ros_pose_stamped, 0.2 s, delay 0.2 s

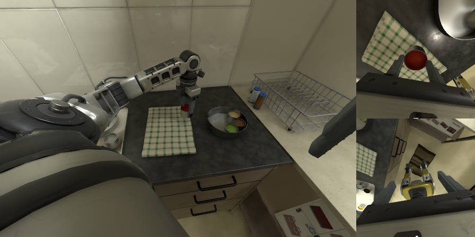R 276 -49 1238, 0 0 -100, 0 -100 0, 110. L 468 385 977, -1 0 -100, -21 -98 0, 58. Base. Head 46 43. Camera 98 59 1363, 51 52 -68, 72 -70 0
right_pose: {position: {x: 0.2761, y: -0.0487, z: 1.2381}, orientation: {x: 1.000, y: 0.000, z: 0.000, w: 0.000}}
right_gripper: {position: 0.1100}
left_pose: {position: {x: 0.4682, y: 0.3846, z: 0.9766}, orientation: {x: 0.994, y: -0.106, z: -0.003, w: 0.000}}
left_gripper: {position: 0.0579}
base: {forward: 0.0000, left: 0.0000, turn_left: 0.000}
head: {pan: 0.800, tilt: 0.752}

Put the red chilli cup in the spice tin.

right_pose: {position: {x: 0.2760, y: -0.0488, z: 1.2381}, orientation: {x: 1.000, y: 0.000, z: 0.000, w: 0.000}}
left_pose: {position: {x: 0.5154, y: 0.3088, z: 0.9763}, orientation: {x: 0.989, y: -0.146, z: -0.001, w: 0.000}}
left_gripper: {position: 0.0551}
